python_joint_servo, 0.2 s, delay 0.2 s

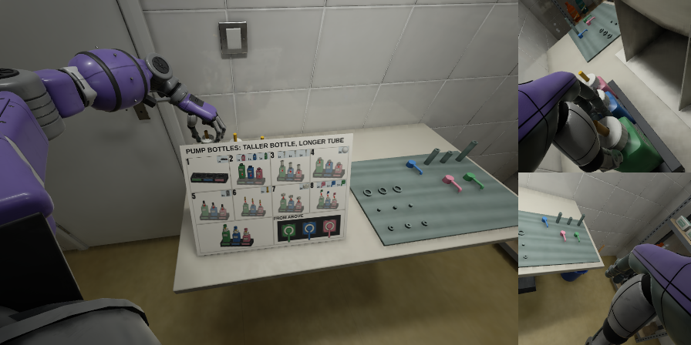R joints 95 84 -39 109 -96 89 -157, 439 -399 408, 0 0 -100, 100 0 0, 96, tips 15 -12 123, 21 106 124, 4 106 125, -13 107 122. L joints 93 80 -81 67 126 -67 -74, 456 498 172, -1 1 -100, -63 78 1, 42, tips 15 -18 124, 24 -74 125, 6 -76 125, -10 -42 56. Torso joints 469. Base. Head 37 46. Camera 133 49 559, 56 42 -72, 60 -80 0
right.servo_j([1.653, 1.461, -0.687, 1.905, -1.670, 1.552, -2.739])
right.gripper.move(0.096)
right.move_thumb(0.015, -0.012, 0.123)
right.move_index(0.021, 0.106, 0.124)
right.move_middle(0.004, 0.106, 0.125)
right.move_ring(-0.013, 0.107, 0.122)
left.servo_j([1.628, 1.391, -1.418, 1.170, 2.199, -1.170, -1.296])
left.gripper.move(0.042)
left.move_thumb(0.015, -0.018, 0.124)
left.move_index(0.024, -0.074, 0.125)
left.move_middle(0.006, -0.076, 0.125)
left.move_ring(-0.010, -0.042, 0.056)
torso.move(0.469)
base.move(0.000, 0.000, 0.000)
head.move(0.648, 0.797)

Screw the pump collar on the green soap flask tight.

left.servo_j([1.578, 1.582, -1.429, 1.588, 1.746, -0.723, -0.292])
left.gripper.move(0.046)
left.move_thumb(0.015, -0.016, 0.124)
left.move_index(0.024, -0.077, 0.125)
left.move_middle(0.006, -0.077, 0.125)
left.move_ring(-0.010, -0.041, 0.061)
